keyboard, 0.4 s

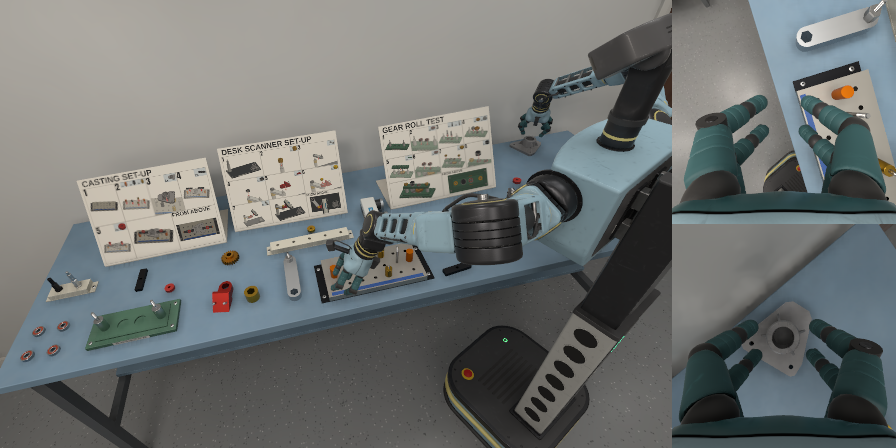R 759 805 1395, 19 91 38, 89 0 -46, 51, tips 19 -34 131, 19 34 131, -19 34 131, -19 -34 131. L -50 758 610, -47 88 5, 10 0 99, 34, tips 19 25 131, 19 -25 131, -19 -25 131, -19 25 131. Base. Camera 1740, -6 67 74, 100 9 0

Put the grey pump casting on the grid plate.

R> f31 q6
